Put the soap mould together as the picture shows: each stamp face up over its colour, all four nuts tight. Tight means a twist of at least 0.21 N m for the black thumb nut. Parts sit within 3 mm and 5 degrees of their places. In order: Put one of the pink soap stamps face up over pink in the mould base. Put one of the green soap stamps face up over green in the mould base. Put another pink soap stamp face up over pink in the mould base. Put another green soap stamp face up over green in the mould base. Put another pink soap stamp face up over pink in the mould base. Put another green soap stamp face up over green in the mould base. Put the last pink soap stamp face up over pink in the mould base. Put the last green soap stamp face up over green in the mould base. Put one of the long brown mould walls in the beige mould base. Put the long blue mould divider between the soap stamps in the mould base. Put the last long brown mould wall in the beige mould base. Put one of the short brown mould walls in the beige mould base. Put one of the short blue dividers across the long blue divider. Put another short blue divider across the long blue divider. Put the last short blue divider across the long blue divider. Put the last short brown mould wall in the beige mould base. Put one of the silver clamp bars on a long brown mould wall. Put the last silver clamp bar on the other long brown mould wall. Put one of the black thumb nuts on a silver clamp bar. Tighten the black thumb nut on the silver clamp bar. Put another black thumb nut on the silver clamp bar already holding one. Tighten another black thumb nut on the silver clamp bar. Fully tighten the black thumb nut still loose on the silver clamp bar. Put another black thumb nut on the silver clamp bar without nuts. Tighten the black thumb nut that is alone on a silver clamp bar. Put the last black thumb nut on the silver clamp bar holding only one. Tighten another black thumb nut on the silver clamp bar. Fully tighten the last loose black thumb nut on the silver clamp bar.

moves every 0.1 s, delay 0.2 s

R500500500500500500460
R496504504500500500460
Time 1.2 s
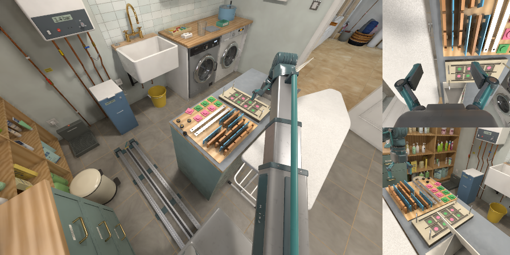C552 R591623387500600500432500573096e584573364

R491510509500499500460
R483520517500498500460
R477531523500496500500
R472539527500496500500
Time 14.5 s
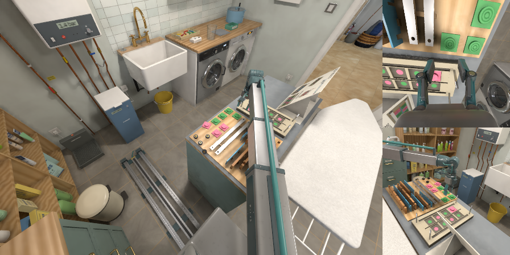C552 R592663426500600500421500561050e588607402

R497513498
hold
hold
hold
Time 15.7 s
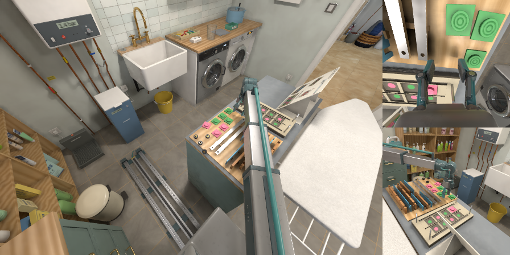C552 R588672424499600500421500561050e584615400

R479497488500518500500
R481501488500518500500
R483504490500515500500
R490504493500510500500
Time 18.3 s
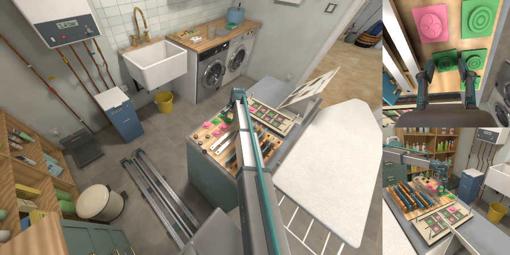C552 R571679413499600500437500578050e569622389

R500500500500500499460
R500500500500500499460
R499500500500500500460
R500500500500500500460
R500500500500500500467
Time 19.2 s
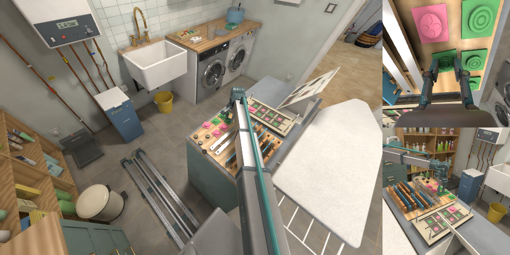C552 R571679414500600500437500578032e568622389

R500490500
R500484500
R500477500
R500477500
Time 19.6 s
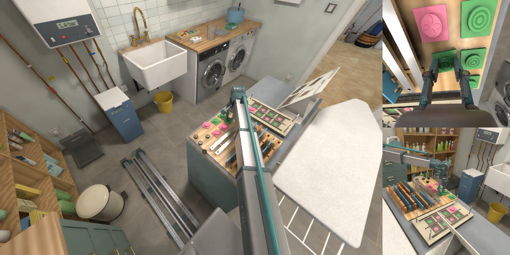C552 R571678414500600500437500578032e568621389

R500485500
R500494500
hold
hold
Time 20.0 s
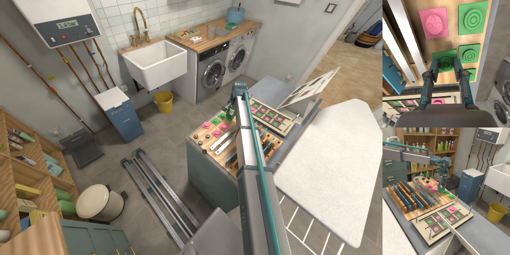C552 R571671414500600500437500578032e568614389

R501488500
R503476502
R510461506501500500500
R519455512501501500500
R533457520
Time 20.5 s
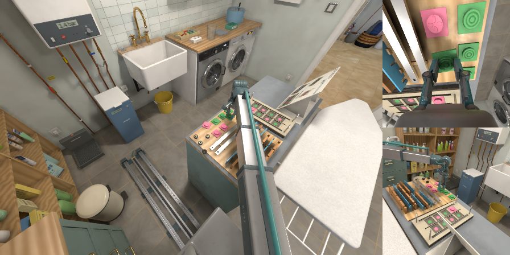C552 R572667414500600500437500578032e569611389

R543467527501502500500
R551481532502502500500
R554492534503503500500
R556502534
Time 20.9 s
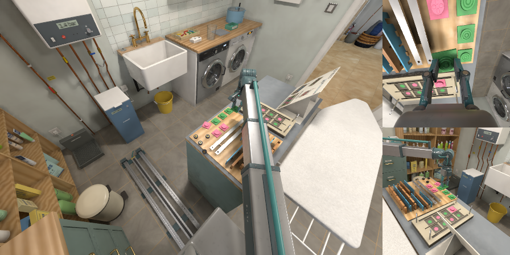C552 R581653419500600501438499579032e577599394

R556509533503502500500
R555515533503502500500
R553519533503503500500
R552524532
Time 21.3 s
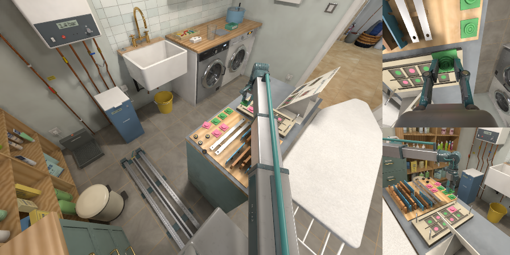C552 R597652430500600503440497580032e594598405

R550527531502502500500
R545529528502502500500
R538529523502502500500
R528527517
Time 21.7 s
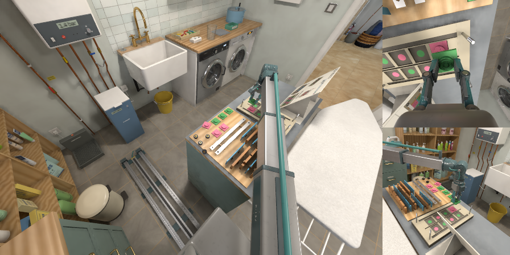C552 R618660442500600506443495582032e611604415

R518523511501501500500
R509515505
R503507502
hold
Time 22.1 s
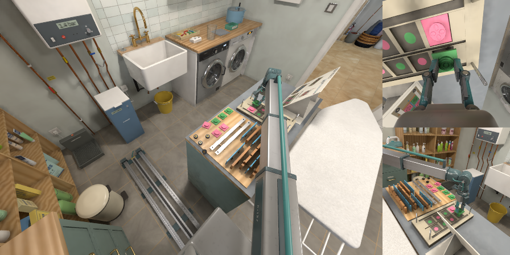C552 R629669449499600508444493583032e621613421

R500500500
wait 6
R500503500501500500500
R500506500501500499500
R500508500
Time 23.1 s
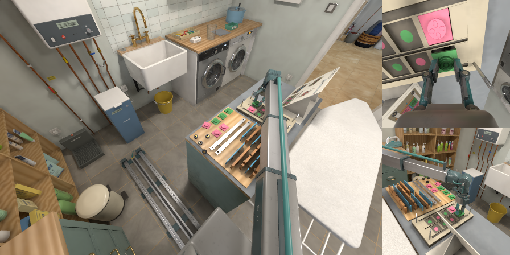C552 R630671449499600508444493583032e622615421

R500507499
R500505498
R500503496
R500502496499500500500
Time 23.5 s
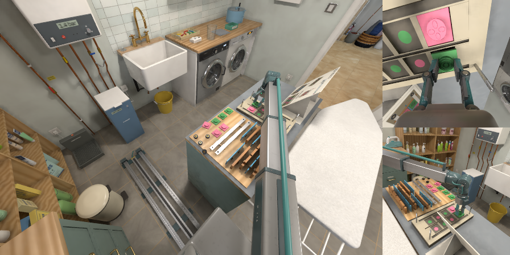C552 R630673449500600509444493583032e621617421

R500503497498500500500
R500504499495500500500
R500506500494500500500
R500506500493500500500
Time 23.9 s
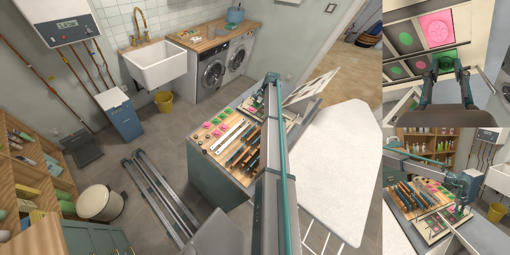C552 R630674448500600509444493583032e621617420

R500506501495500500500
R500503500496500500500
hold
hold
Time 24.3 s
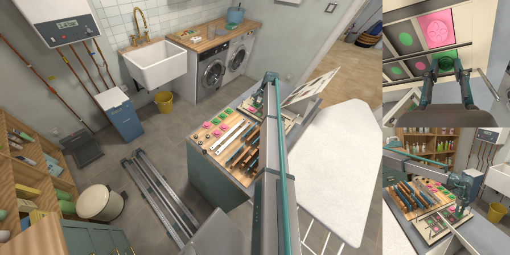C552 R630676449500600502445499583032e622619424

hold
R500501500500500500518
hold
hold
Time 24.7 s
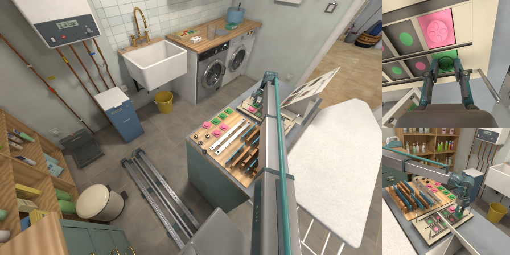C552 R630676449500600500445500583032e622619425

hold
R500500500
hold
R499494499
R497484498
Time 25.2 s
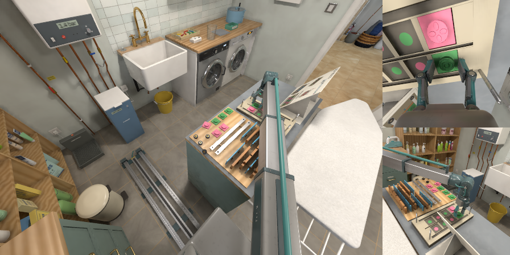C552 R630676449500600500445500583050e622619425

R488475491500498500500
R474473480500497500500
R460478469500496500500
R451483462500495500500
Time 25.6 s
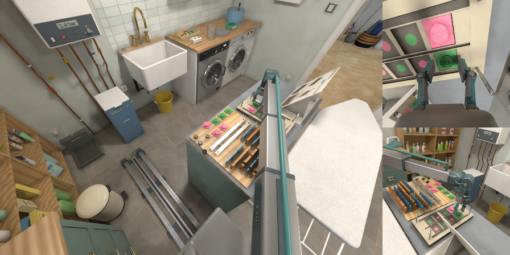C552 R628671447500600500444500583050e621615424

R448489459500495500500
R447493459500494500500
R446495459500494501500
R447496459500494501500
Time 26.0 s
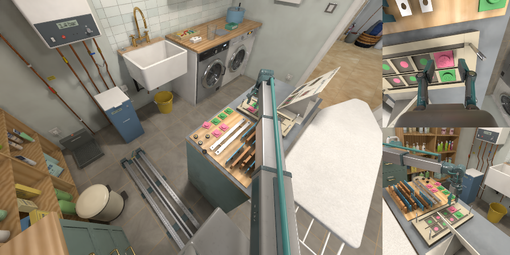C552 R612665435500600500439500579050e607610412

R447497459500495501500
R447498459500495500500
R446500459499495500500
R446501459499495500500
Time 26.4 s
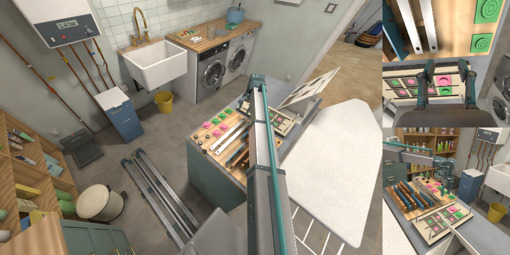C552 R593664421500600501434499575050e590608398

R447502459499495500500
R447503459500495500500
R447505459500494501500
R447507459500494501500
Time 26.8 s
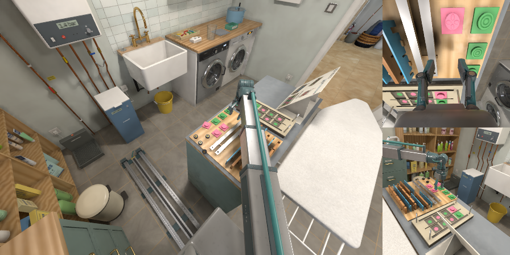C552 R574664406500600500430500571050e573608383

R449509461500495501500
R454510464500495500500
R462512471
R472515479499497500500
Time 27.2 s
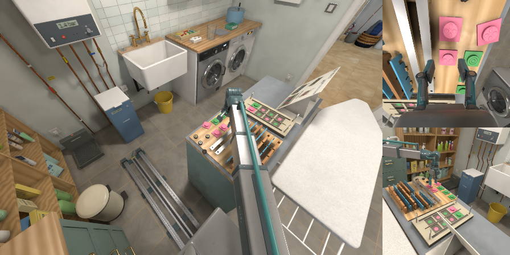C552 R556667393500600500425500566050e557610369

R483513487
R492509494
R497503498
hold
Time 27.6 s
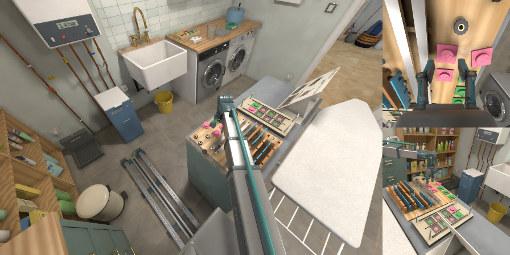C552 R547671386500600500423500564050e548614361

hold
hold
R500507500
R500514500
R500518500
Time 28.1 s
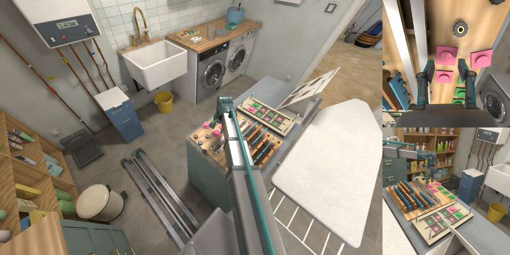C552 R547672385500600500423500564050e547615360

R500517500
R500513500
R500509500
hold
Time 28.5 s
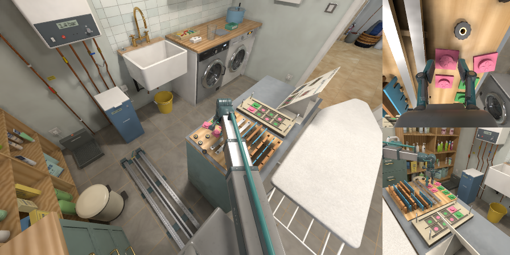C552 R547677385500600500423500564050e547619360

hold
R500501500
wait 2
R500500500501500500460
R500500500501500500460
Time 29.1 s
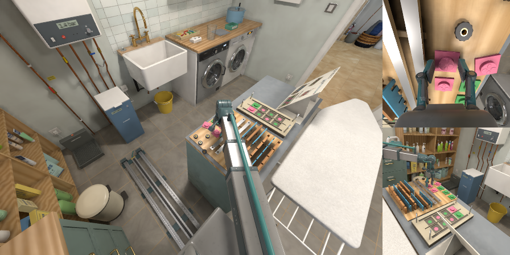C552 R547679385500600500423500564050e547621361

R500500500500500500460
R500500500500500500460
R500500500500500500464
hold
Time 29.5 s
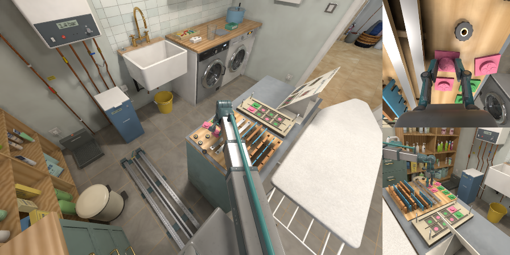C552 R547679385500600500423500564033e547621360

hold
R500499500
R500497500
R500492500
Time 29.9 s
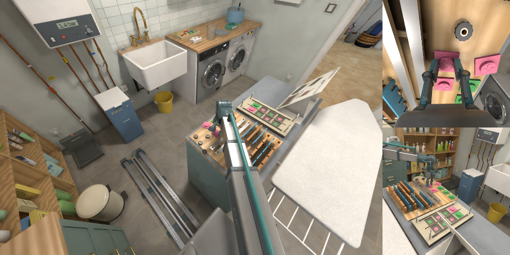C552 R547679385500600500423500564032e547621360

R500488500
R500480500
R500476500
R500480500
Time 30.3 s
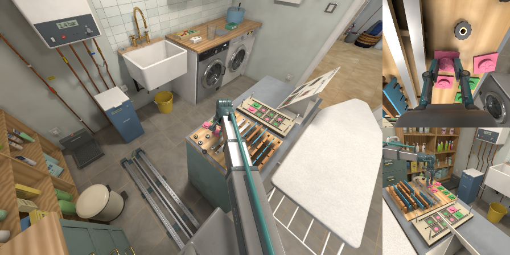C552 R547676385500600500423500564032e547620360

hold
hold
hold
R508493502
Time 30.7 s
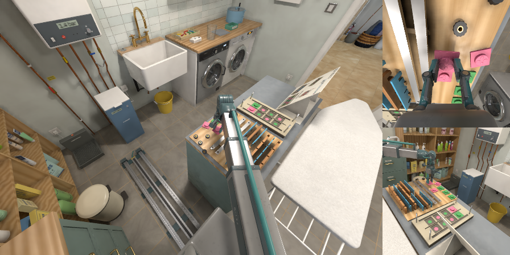C552 R547670385500600500423500564032e547614360

R518486505
R535482509
R549484512501499500500
R559487515
R564490516502500500500
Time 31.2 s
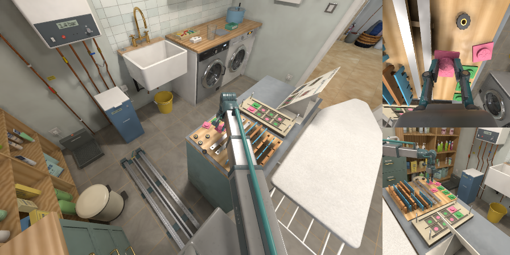C552 R552667387500600500423500564032e551611361

R565493517
R565496516
R565497517501500499500
R565498516
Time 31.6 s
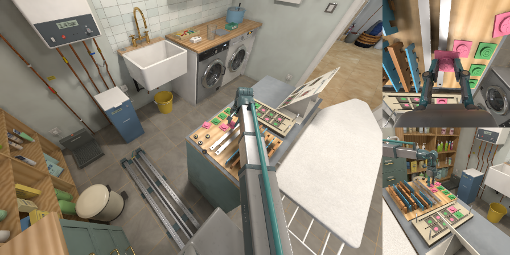C552 R573663392499600502423498563032e570608366

R565499516502500499500
R565500516502500500500
R565501517
R565502517501500500500
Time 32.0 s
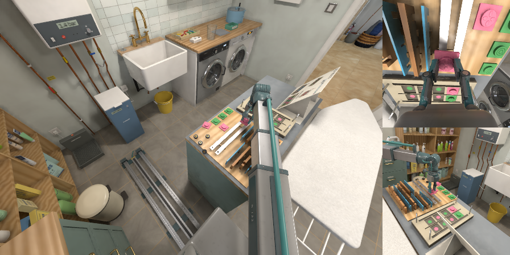C552 R592662397500600503423498563032e589607371

R565503517501500499500
R565504516502500499500
R565504516
R565505516502500500500
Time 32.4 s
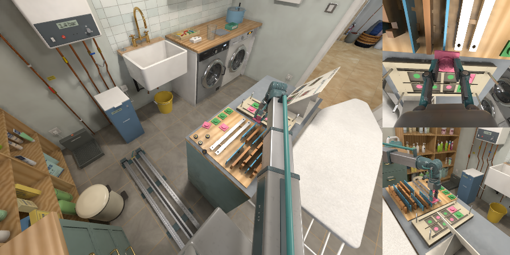C552 R618663403499600505422496563032e609607377

R565506517
R564508516
R559510515501500499500
R552512513
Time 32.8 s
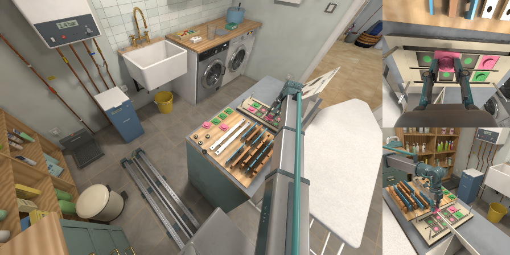C552 R640664409499600507422495563032e630609382

R540514510502499499500
R529514507
R515510504
R506505502
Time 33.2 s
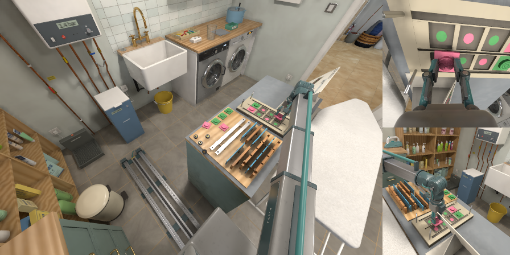C552 R659668413500600508422495563032e647612387

hold
hold
hold
R500503500
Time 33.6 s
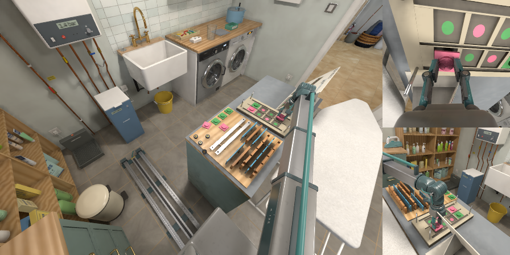C552 R663671414500600509422495562032e650615388

R500506500
R500508500
R500507500
R500504498
R500503497
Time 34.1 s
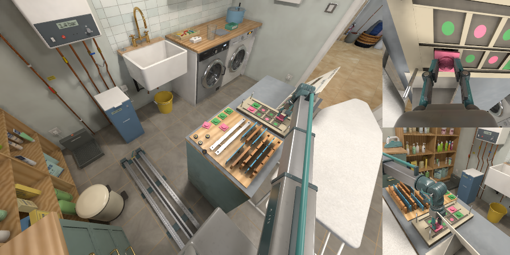C552 R663673414500600509422495562032e650616388

R500502496499501500500
R500503497497501500500
R500504499495500500500
R500505500494500500500
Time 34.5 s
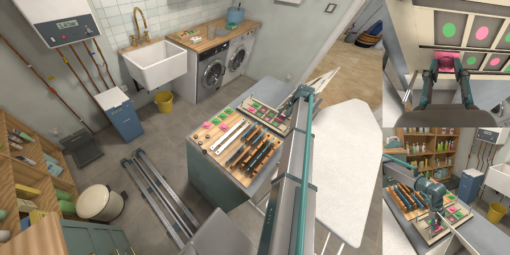C552 R663674414500600509422495562032e650617387

R500506501494500501500
R500505501495501501500
hold
R500502500498500500500
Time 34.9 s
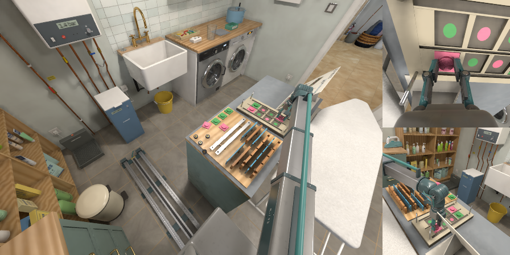C552 R663675414500600504422498562032e650618390

hold
hold
hold
R496502497
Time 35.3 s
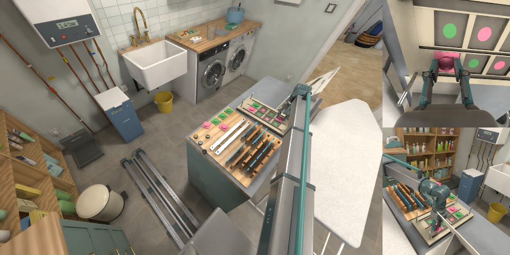C552 R663676414500600500422500563032e651619392

R493502494
R489503490
R486503487
R484503485
R484503486
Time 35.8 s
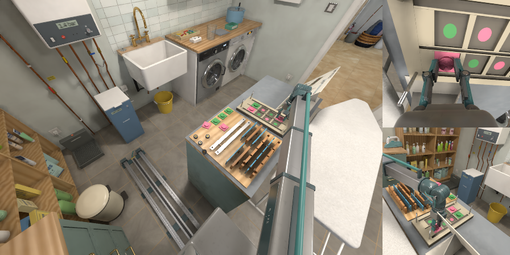C552 R662676414501600501422500562032e649619391

R490502492
R497503499
R499502501
hold
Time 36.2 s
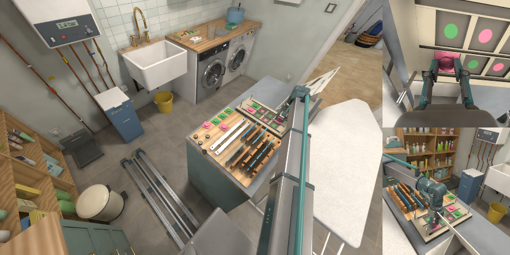C552 R659676410501600501423500564032e646619388

hold
R498503501500500501518
hold
hold
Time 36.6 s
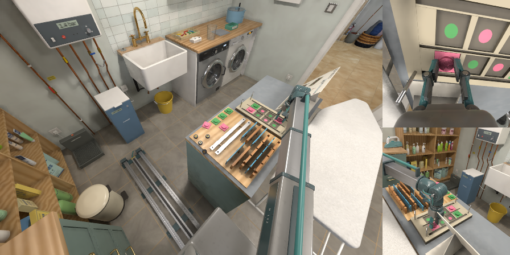C552 R659676411500600500422500563032e647619389

hold
hold
R500500500
R499494500
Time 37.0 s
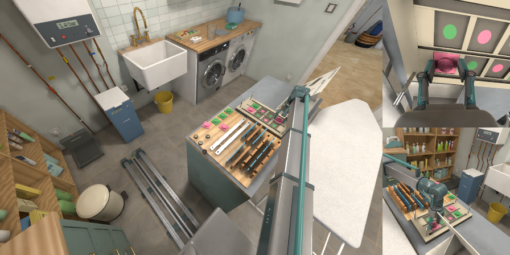C552 R659677411500600500422500563051e647619389

R498483500
R489473500
R473467500500502500500
R456470501500504500500
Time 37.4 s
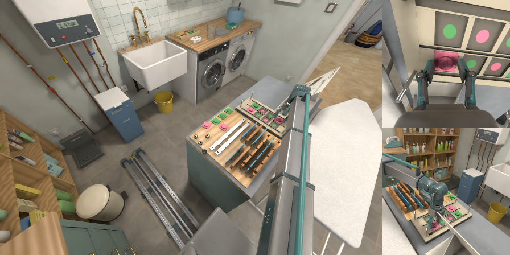C552 R659673410500600500422500563050e647618389

R444476501500505500500
R438484501500505500500
R436489500500505500500
R434492500500505500500
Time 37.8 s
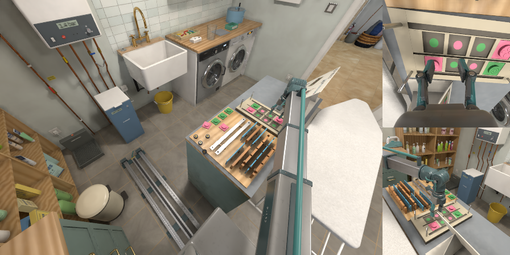C552 R644664411500600500425500566050e635609388

R434495500500505500500
R434498501500506501500
R435500501500506501500
R434501501500506501500
